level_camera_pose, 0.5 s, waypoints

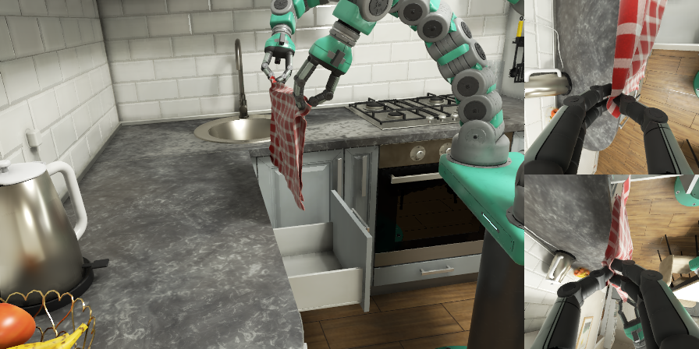R 31 175 1223, -16 76 -63, 98 22 2, 0, tips 0 -6 145, 12 5 147, -12 3 146. L 81 179 897, -53 85 7, 84 50 21, 0, tips 0 9 146, 12 -3 148, -12 -4 147. Camera 1324, -2 36 93, 100 6 0
R508544556484576437598522502000t500500500i500500500m500500500 L520545474447585507584550521000t500500500i500500500m500500500

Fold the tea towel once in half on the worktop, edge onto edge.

R505542555489589456594524525000t500516492i500487494m500488494 L517544474447585507584550521000t500485493i500513493m500512495
